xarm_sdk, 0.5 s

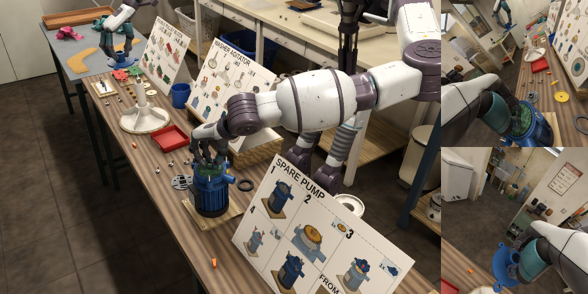R 786 -378 358, 7 0 -100, 100 0 7, 23, tips 22 37 153, 34 80 155, 8 80 154. L 779 178 197, 2 -6 -100, -34 94 -6, 11, tips 21 -39 153, 33 -69 155, 8 -72 154. Base. Camera 1249 901 879, -47 -66 -59, -81 59 -2
right.set_servo_cartesian([785.9, -378.4, 357.6, 176.1, 0.0, 90.1])
right.set_gripper_position(163)
right.move_thumb(21.7, 36.8, 152.8)
right.move_index(34.1, 80.4, 154.8)
right.move_middle(8.1, 79.6, 154.1)
left.set_servo_cartesian([779.3, 178.1, 197.0, -176.4, 0.1, -160.0])
left.set_gripper_position(79)
left.move_thumb(21.3, -38.9, 153.0)
left.move_index(33.4, -69.0, 154.6)
left.move_middle(8.5, -71.6, 154.0)
base.move(0.0, 0.0, 0.0)

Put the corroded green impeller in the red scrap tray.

right.set_servo_cartesian([784.4, -378.3, 360.1, 176.0, 0.0, 90.1])
right.set_gripper_position(56)
right.move_thumb(24.0, 64.1, 143.6)
right.move_index(31.0, 63.4, 149.0)
right.move_middle(8.2, 67.2, 148.9)
left.set_servo_cartesian([779.1, 177.1, 231.6, -176.1, 0.2, -160.0])
left.set_gripper_position(0)
left.move_thumb(23.0, -56.7, 147.6)
left.move_index(31.9, -61.6, 151.6)
left.move_middle(8.1, -63.8, 150.3)
base.move(0.1, -0.2, 0.0)
